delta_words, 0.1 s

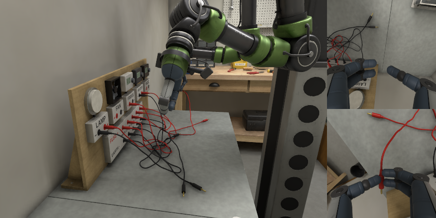R 87 300 1175, -3 100 3, -56 1 -83, 2, tips 0 -9 126, 12 10 130, -12 10 130. L -1 177 494, -22 97 4, -18 0 -98, 20, tips 0 19 129, 12 -18 130, -12 -18 130. Base. Camera 1252, -1 33 95, 100 2 0

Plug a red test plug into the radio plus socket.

R left 65 up 19 near 1 ccw 18 close 2t500506497i500493496m500492496 L right 0t500500500i500499500m500499500 B500500500
